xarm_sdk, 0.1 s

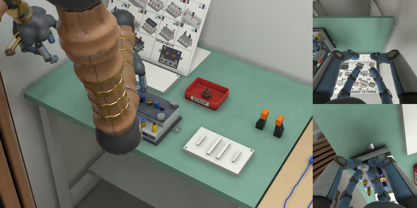R 474 73 84, 0 0 -100, 53 -85 0, 29, tips 0 -25 178, 24 0 179, 0 24 179, -24 -1 179. L 380 304 221, 46 6 -88, -72 61 -33, 50, tips 0 35 179, 35 0 179, 0 -35 179, -34 0 179. Base. Camera -348 -800 1102, 56 50 -66, 67 -74 0
right.set_servo_cartesian([474.3, 73.5, 84.0, -179.9, -0.1, 31.7])
right.set_gripper_position(127)
right.move_thumb(0.0, -24.8, 178.5)
right.move_index(24.3, 0.5, 178.8)
right.move_middle(0.4, 24.1, 178.6)
right.move_ring(-24.3, -0.5, 178.6)
left.set_servo_cartesian([380.4, 304.2, 220.7, -159.5, 19.2, -123.4])
left.set_gripper_position(217)
left.move_thumb(0.0, 34.8, 179.2)
left.move_index(35.0, 0.0, 178.9)
left.move_middle(0.0, -34.6, 178.9)
left.move_ring(-34.1, 0.0, 178.7)
base.move(0.0, 0.0, 0.0)

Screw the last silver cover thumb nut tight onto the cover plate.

right.set_servo_cartesian([474.5, 72.9, 84.7, -180.0, 0.0, 56.3])
right.set_gripper_position(129)
right.move_thumb(0.0, -24.3, 178.4)
right.move_index(23.8, 0.5, 178.7)
right.move_middle(0.4, 24.4, 178.8)
right.move_ring(-24.3, -0.5, 178.5)
left.set_servo_cartesian([380.2, 304.0, 220.8, -159.6, 19.3, -123.5])
left.set_gripper_position(214)
left.move_thumb(0.0, 34.5, 178.3)
left.move_index(34.9, 0.0, 178.5)
left.move_middle(0.0, -34.4, 178.4)
left.move_ring(-34.4, 0.0, 178.4)
base.move(-0.1, 0.0, 0.0)
